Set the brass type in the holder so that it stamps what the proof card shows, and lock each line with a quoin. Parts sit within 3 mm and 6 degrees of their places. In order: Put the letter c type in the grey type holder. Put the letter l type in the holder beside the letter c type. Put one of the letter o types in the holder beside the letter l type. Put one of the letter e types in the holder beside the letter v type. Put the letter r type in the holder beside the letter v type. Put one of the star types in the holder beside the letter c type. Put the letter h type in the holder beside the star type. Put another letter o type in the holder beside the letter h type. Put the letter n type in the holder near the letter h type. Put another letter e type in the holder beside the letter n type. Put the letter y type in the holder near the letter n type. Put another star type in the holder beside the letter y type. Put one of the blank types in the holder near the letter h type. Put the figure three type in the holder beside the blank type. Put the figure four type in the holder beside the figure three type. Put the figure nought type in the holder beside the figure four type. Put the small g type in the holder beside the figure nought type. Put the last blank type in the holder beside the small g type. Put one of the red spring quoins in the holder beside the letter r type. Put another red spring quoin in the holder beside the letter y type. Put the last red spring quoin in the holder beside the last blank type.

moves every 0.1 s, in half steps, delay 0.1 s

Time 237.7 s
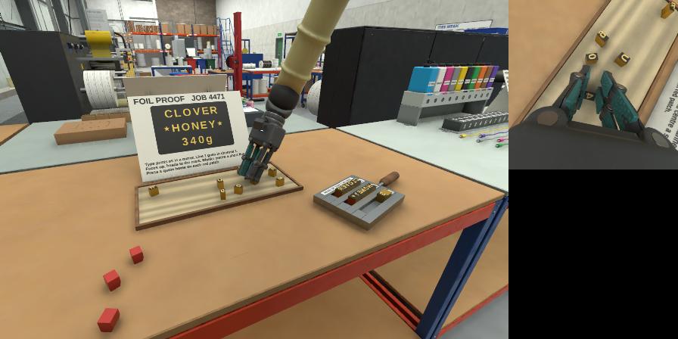C525 R496574403460584463432500573020e561422379

R500488497
R500478497
R499470498
R499466498
R503466498
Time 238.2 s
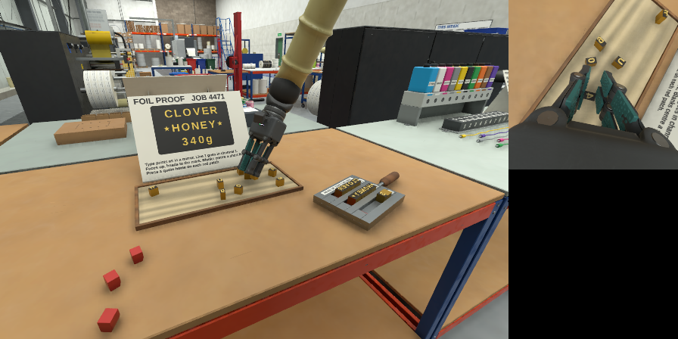C525 R496568402460584463432499573020e562417376

R520468490
R541474482
R558478478500502500500
R568480475
R575484470
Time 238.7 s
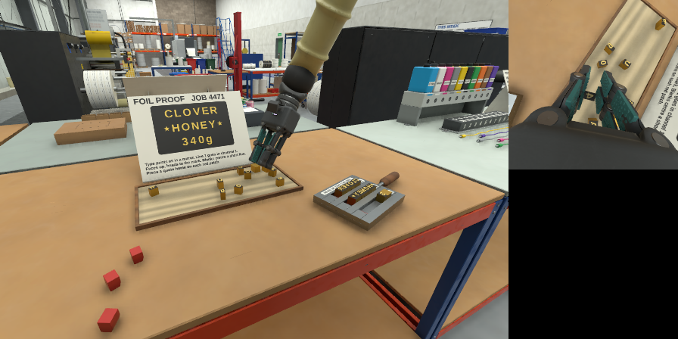C525 R508561398459584464433499574020e572409372

R580486467499500498500
R587486467499502498500
R591488466
R593492465500502500500
R592496463
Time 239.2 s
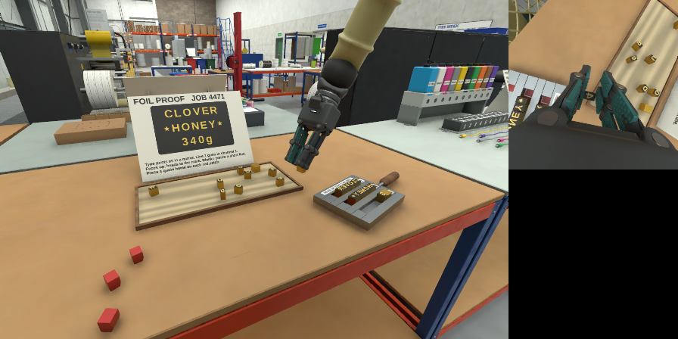C525 R532558389458584465434499576020e591402367

R593500462499502498500
R593504462
R590506464
R584506466499500498500
R578508471499502498500
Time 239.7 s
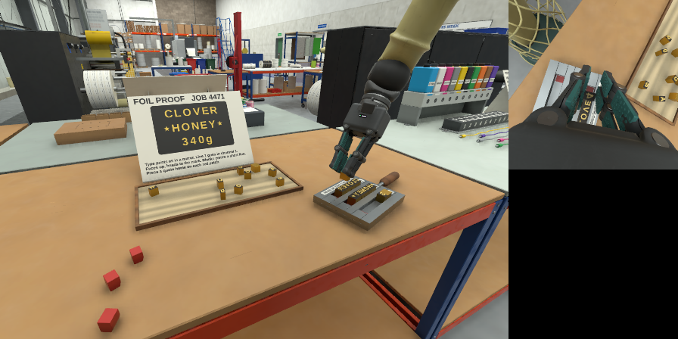C525 R554559380458584465435499576020e606400363

R570512474
R561516478
R551520482
R530522490
R510524497
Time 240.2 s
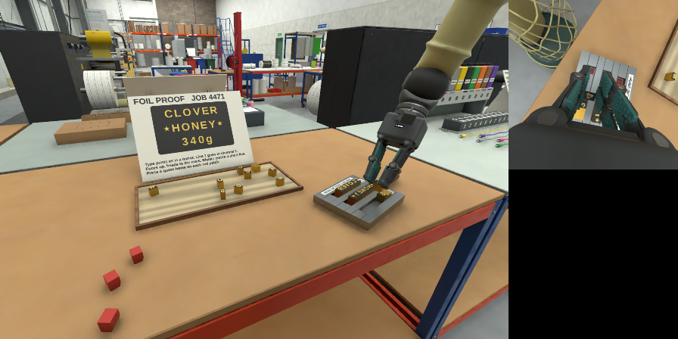C525 R571564374457584465436499577020e618402362

R500520500
R497516500502502499500
hold
hold
hold
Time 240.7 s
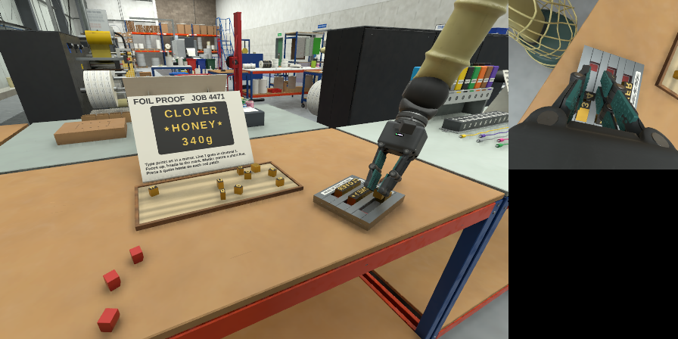C525 R571567374458584466437499577020e619404364

hold
R500500500
R502504499
R504508499
R504510499
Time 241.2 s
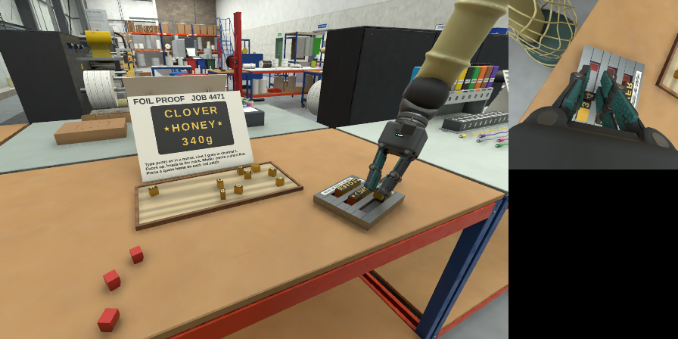C525 R572568374458584466437499577020e619405365

R504510499
R502508499
R499506498
R499506498
R500508500
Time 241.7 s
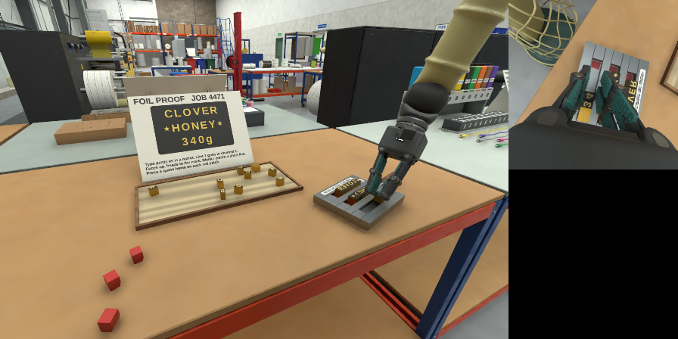C525 R572571374458584466437499577020e620407366

R500508500
R500506500
R500504500
hold
R500502500
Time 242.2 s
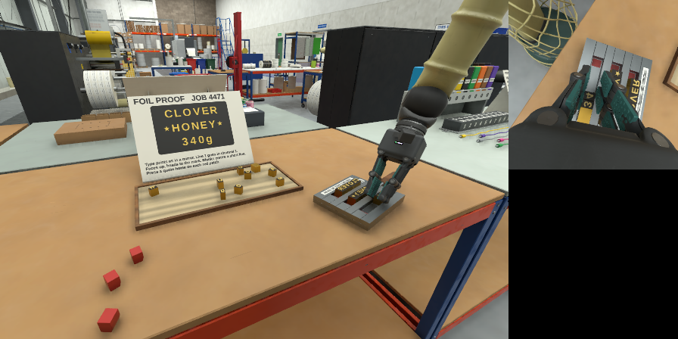C525 R573572375458584466437499577020e620409367

hold
hold
R500500500
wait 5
R499500498500500500515
R499500498500500500508
hold
hold
